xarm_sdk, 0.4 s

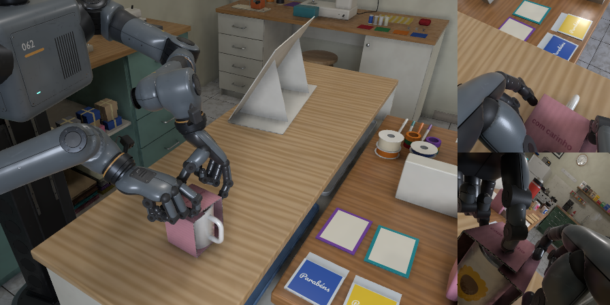R 563 -227 91, 34 -2 -94, 94 -2 34, 28, tips 17 16 108, 27 77 109, 6 44 75, -13 40 67. L 576 -143 101, -12 -53 -84, -64 -60 48, 43, tips 17 -6 120, 27 -87 121, 6 -44 75, -13 -40 67. Camera 855 -725 616, -29 79 -54, 94 35 0
right.set_servo_cartesian([562.7, -227.3, 90.9, 159.9, 0.6, 88.6])
right.set_gripper_position(249)
right.move_thumb(17.4, 15.9, 107.9)
right.move_index(26.7, 77.0, 109.0)
right.move_middle(5.6, 43.9, 75.0)
right.move_ring(-13.1, 40.3, 66.9)
left.set_servo_cartesian([576.2, -143.5, 101.0, 150.3, -15.7, -38.3])
left.set_gripper_position(384)
left.move_thumb(16.7, -5.6, 119.6)
left.move_index(27.4, -87.3, 121.4)
left.move_middle(5.6, -43.7, 74.6)
left.move_ring(-13.1, -40.4, 66.7)

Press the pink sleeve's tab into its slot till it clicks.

right.set_servo_cartesian([563.1, -227.5, 89.6, 160.0, 0.6, 88.6])
right.set_gripper_position(248)
right.move_thumb(17.3, 15.9, 107.9)
right.move_index(26.7, 77.9, 108.9)
right.move_middle(5.6, 43.9, 75.7)
right.move_ring(-13.1, 41.0, 66.8)
left.set_servo_cartesian([575.7, -144.7, 97.0, 150.6, -15.3, -38.4])
left.set_gripper_position(382)
left.move_thumb(17.0, -6.0, 119.7)
left.move_index(27.1, -87.3, 121.4)
left.move_middle(5.6, -43.7, 74.2)
left.move_ring(-13.1, -40.4, 66.8)
